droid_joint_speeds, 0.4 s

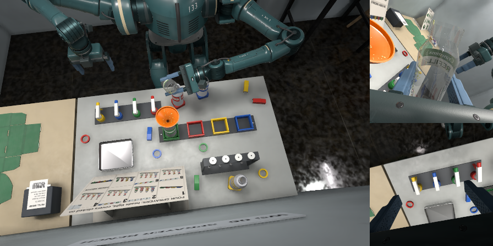R joints 13 112 11 127 -58 96 -142, 287 -346 286, 0 0 -100, 0 100 0, 110. L joints 92 40 -99 121 -28 -1 -24, 397 -82 278, 16 -98 -12, -74 -20 65, 49. Torso joints 338. Base. Camera 826 -51 1021, -34 3 -94, 13 99 -1

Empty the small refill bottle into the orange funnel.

[0.00, 0.00, 0.00, 0.00, 0.00, 0.00, 0.00, 0.00, 0.22, 0.61, -0.10, 0.30, -0.23, 0.14, -0.24, 0.63, 0.000, 0.000, 0.000, 0.000]
